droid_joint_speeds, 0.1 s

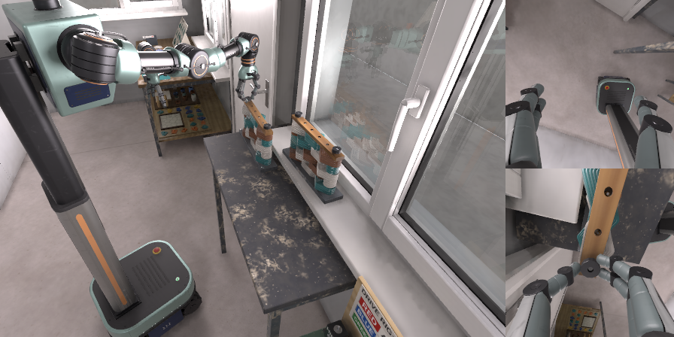R joints 67 -15 25 -6 -93 -159, 678 -79 201, 0 0 -100, -99 13 0, 23, tips 0 -21 146, 12 18 147, -12 19 147. L joints 5 23 112 25 -115 99, 424 327 123, 0 0 -100, 0 -100 0, 126, tips 0 75 145, 12 -74 147, -12 -74 147. Torso joints 892. Base. Camera -112 -1030 782, 51 59 -62, 76 -65 0

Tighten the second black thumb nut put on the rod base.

[-0.03, 0.00, 0.06, -0.01, -0.03, 1.23, 0.95, 0.000, 0.034, -0.013, 0.000, -0.025, -0.009, 0.000, -0.026, -0.007, -0.01, 0.01, 0.01, 0.01, 0.00, 0.00, 0.00, 0.000, 0.000, 0.000, 0.000, 0.000, 0.000, 0.000, 0.000, 0.000, 0.000, 0.000, 0.000, 0.00]
